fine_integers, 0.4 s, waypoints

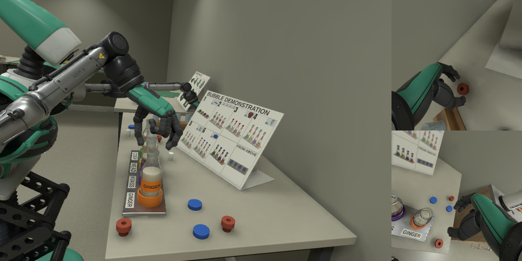R 449 -276 1017, 0 0 -100, 98 -19 0, 50, tips 15 14 124, 24 79 125, 6 79 125, -10 41 66, -21 39 59. L 761 399 854, 0 0 -100, -98 18 0, 48, tips 15 -15 124, 24 -78 125, 6 -79 125, -10 -40 66, -21 -39 60. Base. Camera 385 -835 1231, 26 92 -30, 96 -24 12
44904,-27551,101670,24155,20021,4,5028,1532,1405,12400,2356,7925,12546,617,7940,12510,-973,4060,6566,-2099,3945,5942,76126,39902,85383,20116,-24124,-3,4836,1498,-1528,12433,2364,-7828,12509,581,-7900,12481,-1014,-4018,6587,-2094,-3882,5965,0,0,0

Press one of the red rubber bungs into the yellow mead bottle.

44908,-27557,101667,24155,20022,5,5099,1537,1392,12394,2337,7921,12539,558,7952,12538,-975,4059,6535,-2075,3948,5954,76278,39823,83886,20113,-24122,-33,4320,1497,-1878,12433,2364,-7478,12509,581,-7600,12481,-1020,-4026,6546,-2138,-3876,5981,2,-3,1
